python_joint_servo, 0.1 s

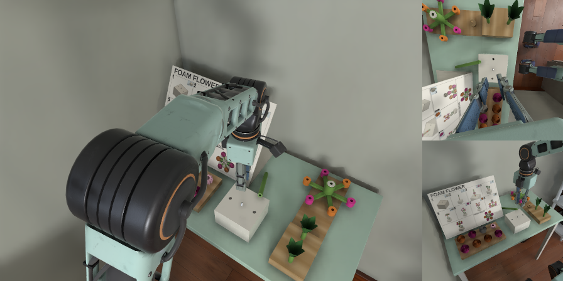R joints 7 16 18 103 -5 62 -95, 477 65 208, 0 0 -100, -95 -31 0, 26. Torso joints 230. Base. Camera 84 -157 842, 53 43 -73, 58 -81 -6
arm.servo_j([0.122, 0.273, 0.316, 1.803, -0.096, 1.077, -1.655])
arm.gripper.move(0.026)
torso.move(0.230)
base.move(0.000, 0.000, 0.000)

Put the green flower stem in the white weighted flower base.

arm.servo_j([0.174, 0.278, 0.377, 1.803, -0.114, 1.079, -2.040])
